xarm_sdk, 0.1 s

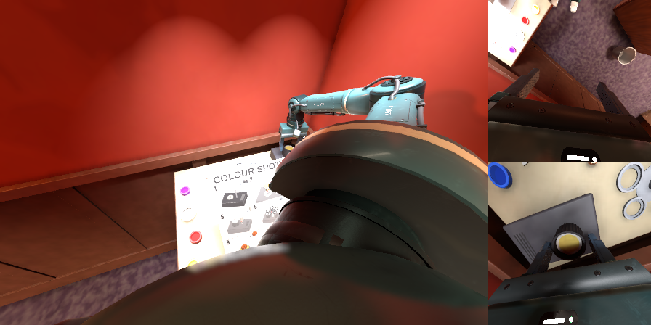R 303 -653 105, -2 -1 -100, 71 71 -2, 69. L 435 165 490, 0 0 -100, 0 100 0, 110. Base. Head -50 44. Camera 82 -63 585, 46 -55 -70, -77 -64 0
right.set_servo_cartesian([302.8, -653.3, 105.5, -178.8, -0.4, 135.0])
right.set_gripper_position(530)
left.set_servo_cartesian([434.7, 165.3, 489.8, 180.0, 0.0, -180.0])
left.set_gripper_position(850)
base.move(0.0, 0.0, 0.0)
head.move(-50.0, 44.2)

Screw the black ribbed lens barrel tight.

right.set_servo_cartesian([302.7, -653.3, 105.5, -178.8, -0.4, 142.0])
right.set_gripper_position(224)
left.set_servo_cartesian([434.5, 165.3, 489.9, 180.0, 0.0, -180.0])
base.move(0.0, 0.1, 0.0)
